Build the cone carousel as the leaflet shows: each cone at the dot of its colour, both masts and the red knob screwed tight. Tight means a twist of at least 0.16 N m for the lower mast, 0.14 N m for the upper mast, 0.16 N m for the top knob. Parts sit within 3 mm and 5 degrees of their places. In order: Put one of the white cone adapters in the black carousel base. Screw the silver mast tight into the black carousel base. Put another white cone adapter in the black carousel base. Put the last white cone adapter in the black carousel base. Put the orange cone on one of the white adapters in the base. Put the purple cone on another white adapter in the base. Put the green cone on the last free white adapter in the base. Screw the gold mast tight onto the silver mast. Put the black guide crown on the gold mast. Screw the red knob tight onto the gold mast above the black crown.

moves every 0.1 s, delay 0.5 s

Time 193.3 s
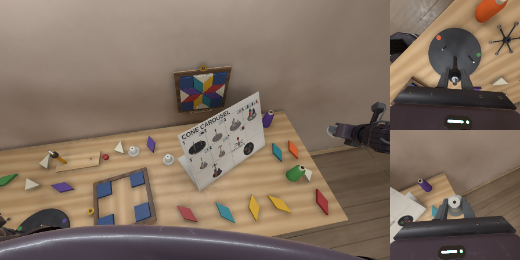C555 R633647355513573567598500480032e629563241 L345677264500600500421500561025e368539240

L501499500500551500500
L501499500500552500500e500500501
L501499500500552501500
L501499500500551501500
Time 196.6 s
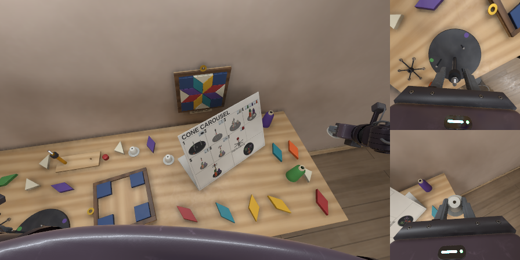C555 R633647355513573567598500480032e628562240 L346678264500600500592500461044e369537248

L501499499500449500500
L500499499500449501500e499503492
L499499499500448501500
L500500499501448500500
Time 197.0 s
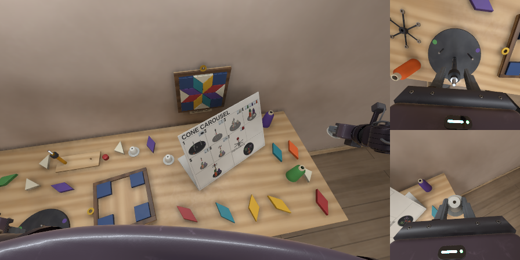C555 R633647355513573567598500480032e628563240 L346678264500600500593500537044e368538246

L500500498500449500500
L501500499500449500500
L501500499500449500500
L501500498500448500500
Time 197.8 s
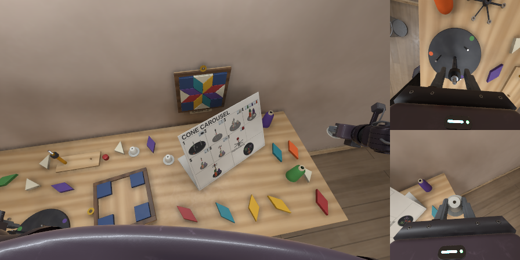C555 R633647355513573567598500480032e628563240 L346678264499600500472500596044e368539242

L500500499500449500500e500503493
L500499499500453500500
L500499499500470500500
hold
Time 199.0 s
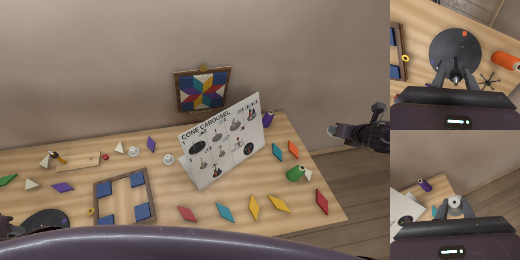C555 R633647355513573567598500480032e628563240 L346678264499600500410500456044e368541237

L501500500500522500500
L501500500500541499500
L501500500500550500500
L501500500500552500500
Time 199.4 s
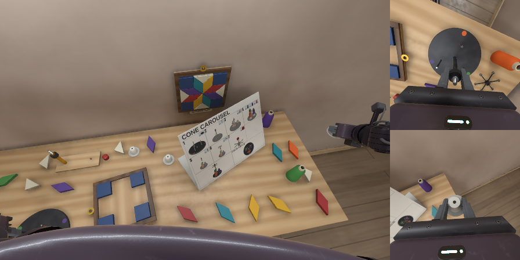C555 R634647355513573567598500480032e629563240 L346678264499600500410499456026e368541237

L501499500500552500500
L501499500500551500500
L501499500500551500500
L501499500500552500500
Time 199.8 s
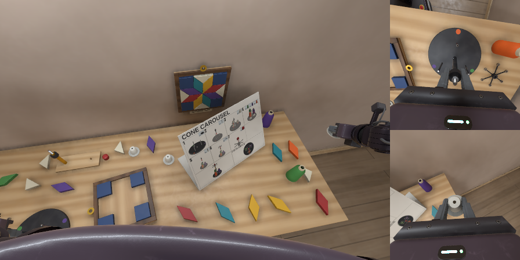C555 R633647355513573567598500480032e628563241 L345678264499600500401499487025e368540238

L501499500500552500500e500500502
L501499500500551500500
L501499500500552500500
L501499500500552500500
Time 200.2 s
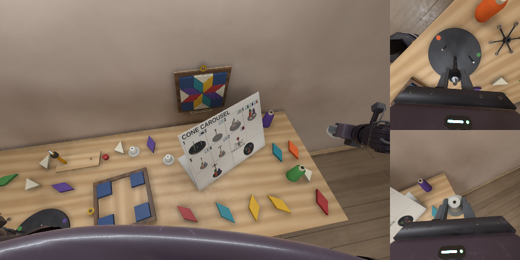C555 R634647355513573567598500480032e629563241 L346678264500600500421499561025e368539241

L501499500500551501500
L501499500500551501500
L501499501500552501500
L501499501500552501500
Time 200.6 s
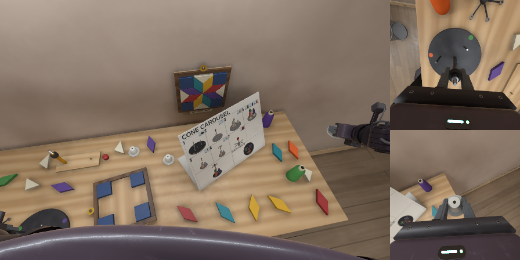C555 R634647355513573567598500480032e629563241 L346678264500600500487500599025e368539242

L501499501500551501500
L501499501500551501500
L501499501500552501500
L501499501500552501500e500500502
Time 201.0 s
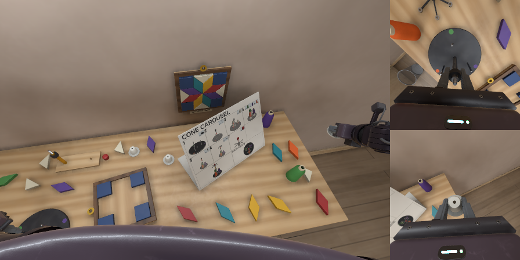C555 R634647355513573567598500480032e629563241 L346678264500600500561500579025e369538245

L501499501500552501500
L501499501500552501500
L501499500500551501500
L501499500501548500500
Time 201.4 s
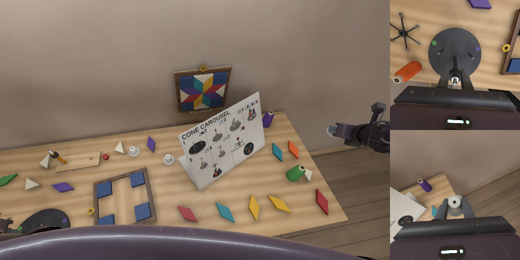C555 R634647355513573567598500480032e629563241 L346678264500600500599500513025e369538247

L501499500501530500500
L501499500501510500500
hold
hold
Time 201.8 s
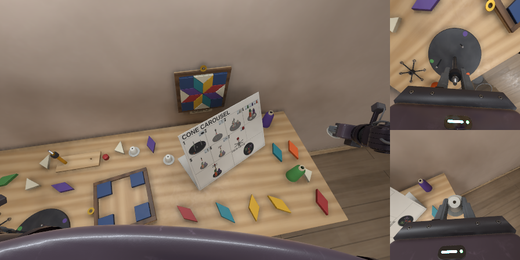C555 R634647355513573567598500480032e629563241 L346678264500600500585500447025e369537249

L501499500501500500519
hold
hold
hold
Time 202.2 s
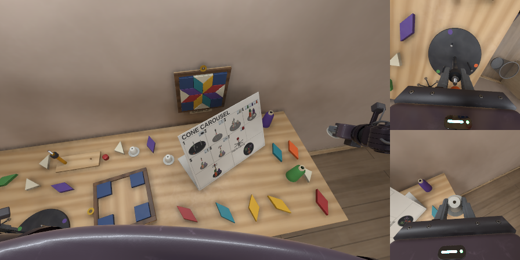C555 R633647355513573567598500480032e629563240 L346678264500600500544500410025e369537250

L500499499
hold
L499499499500488500500
L499499498500467500500
L500500498500453500500
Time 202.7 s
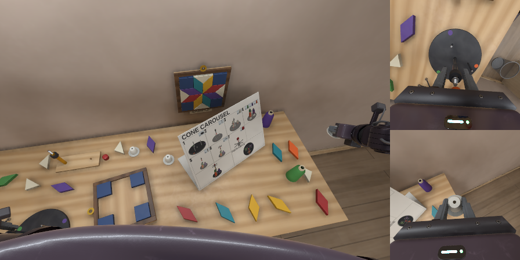C555 R634647355513573567598500480032e629563240 L346678264500600500543500410038e369537250

L501500499500449500500
L500500499500448500500
L500499500500448500500
L500499499500449500500
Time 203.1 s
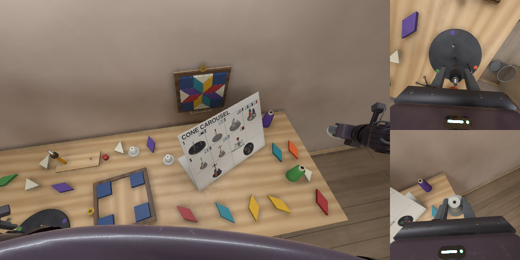C555 R633647355513573567598500480032e628563240 L346678264500600500556500417044e369537250

L501499499500449500500
L501500499500448500500
L500500499500448500500e499503492
L500499498500449500500
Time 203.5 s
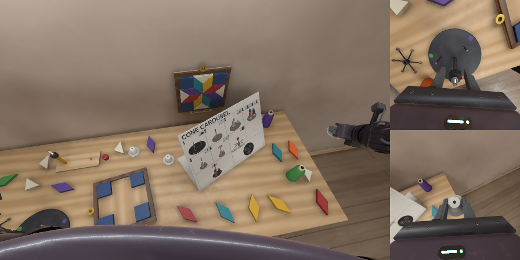C555 R633647355513573567598500480032e628563240 L346678264500600500598500480044e368538248

L501499499500449500500
L500500498500449500500
L500500500500449501500
L500499500500448500500
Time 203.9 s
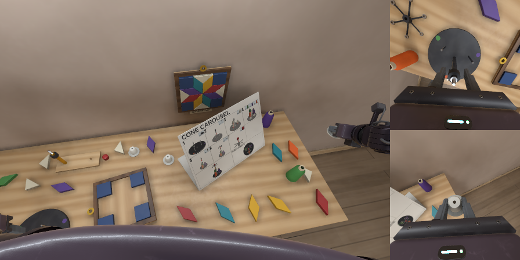C555 R633647355513573567598500480032e628563240 L346678264500600500583500555044e368538246

L501499499500448500500
L500499498500449500500
L500499499500449500500
L500499499500449500500
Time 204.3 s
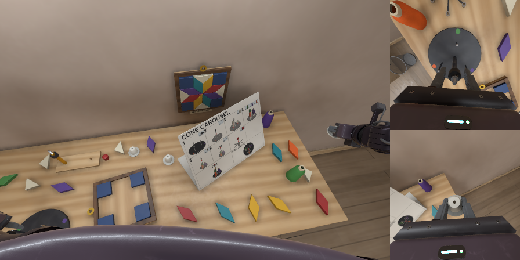C555 R633647355513573567598500480032e628563240 L346678264500600500520500598044e368539243

L500500500500449500500
L501500499500449500500e500503492
L501500499500448500500
L500499499500448500500
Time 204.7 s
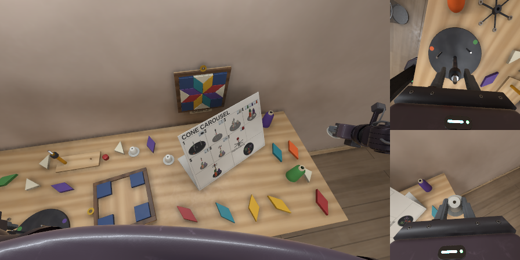C555 R633647355513573567598500480032e628563240 L346678264500600500445500584044e368539242

L499499499500449500500
L500500499500460500500
L500500500501481500500
hold
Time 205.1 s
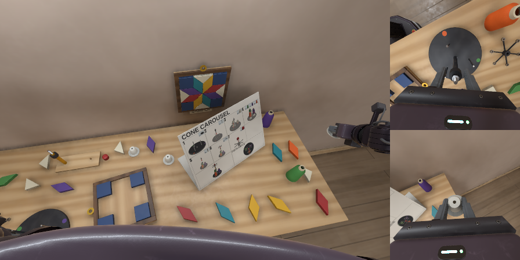C555 R633647355513573567598500480032e628562240 L346678264500600500402500521044e368540239

L500499499500500500500
L501499499500500500460
L501499499500500500460
L500500499500500500460
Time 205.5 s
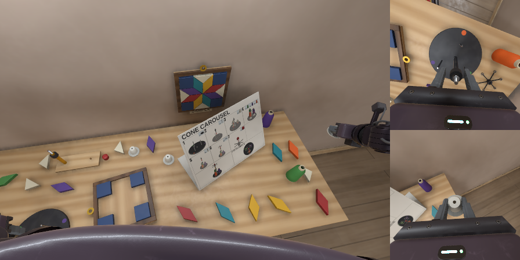C555 R633647355513573567598500480032e628562240 L346678264500600500410500457044e368541237

L500500499
hold
L500499499500500500470
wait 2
L502499500500512500500
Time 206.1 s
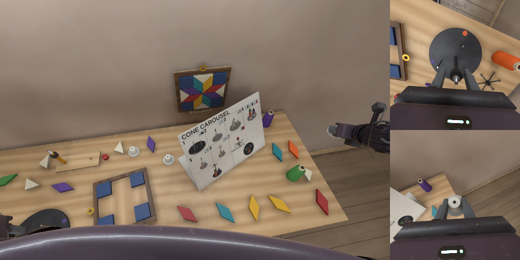C555 R633647355513573567598500480032e628562240 L346677264500600500410500456044e368541237

L502499500500532500500
L502499500500546500500
L502499500500551500500
L502499500500552500500
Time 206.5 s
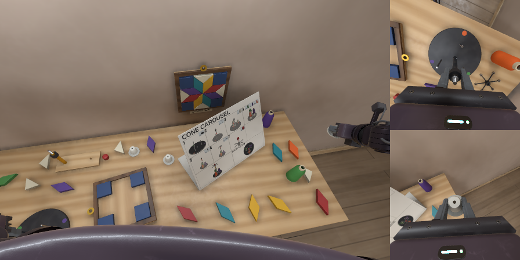C555 R634647355513573567598500480032e629562240 L346678264500600500410500456025e368540237

L502499500500551500500
L502499500500551500500
L501499500500552500500
L501499500500552500500
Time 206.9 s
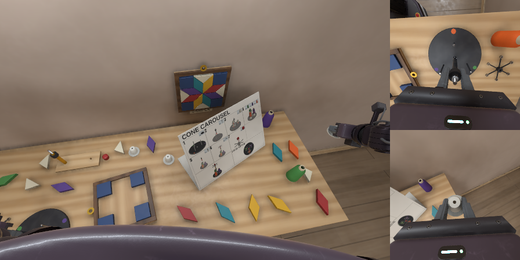C555 R634647355513573567598500480032e629562240 L346678264500600500400500495025e368540239

L501499500500551500500e500499502
L501499500500551500500
L501498500500551500500
L501498500500551500500
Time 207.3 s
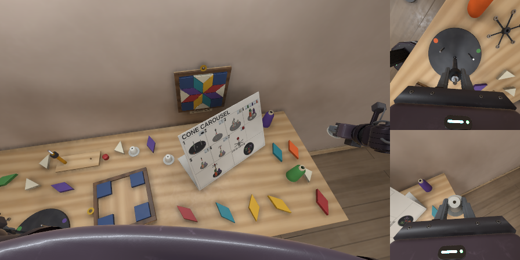C555 R634647355513573567598500480032e629562240 L346678264500600500432500573025e368539241

L501498500500551500500
L501498500500551500500
L500498501500551500500
L501498501500551500500
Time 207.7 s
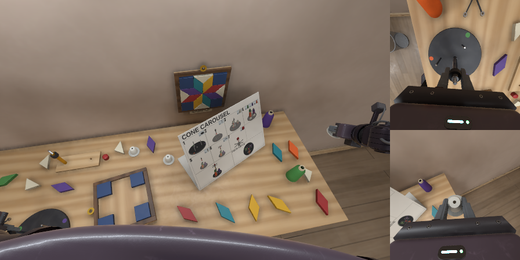C555 R634647355513573567598500480032e629563241 L346678264500600500493500600025e368539243

L501498501500551500500
L501498501500551500500
L501498501500552500500e500500500
L501498501500551500500
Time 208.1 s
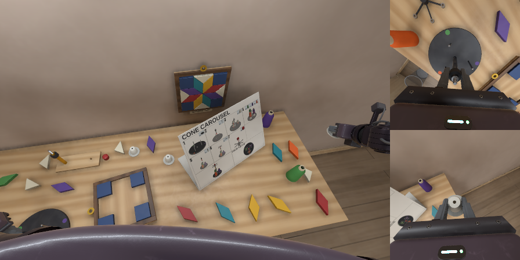C555 R634647355513573567598500480032e629563241 L346678264500600500571500570025e369538245

L501498501500551500500
L501498501500541500500
L502499501501521500500
L501499500501507500500
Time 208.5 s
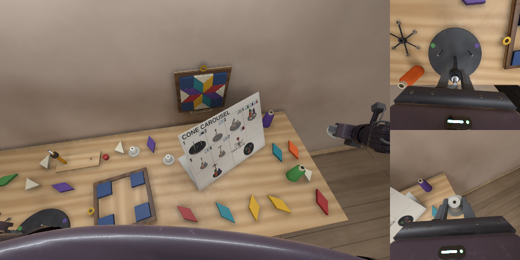C555 R634647355513573567598500480032e629563241 L346678264500600500599500510025e369538247

hold
hold
L501499499500501500517
hold
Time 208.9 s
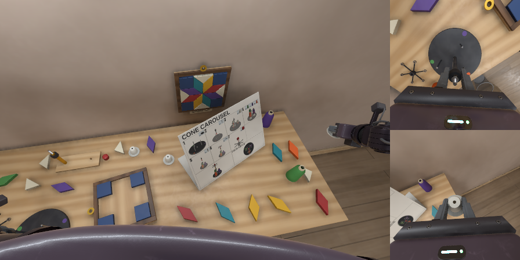C555 R634647355513573567598500480032e629563241 L346678264500600499583500445027e369537248

hold
hold
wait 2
L499499498
hold
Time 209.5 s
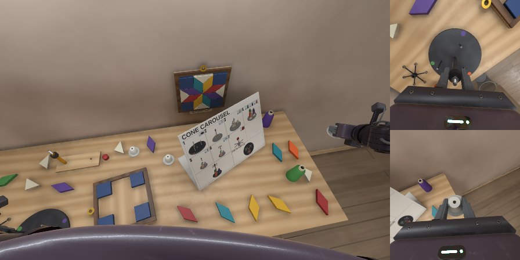C555 R634647355513573567598500480032e629563240 L346678264500600500580500440027e369537248

hold
hold
L500486499
L500472500
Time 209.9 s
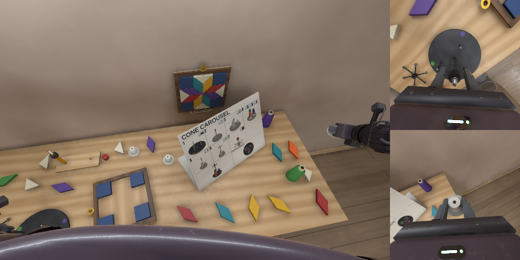C555 R633647355513573567598500480032e628563240 L346678264500600500580500440044e368537248

L499463507502499500500
L499461516503499499514
L502468532504498498500
L508478546505497498500
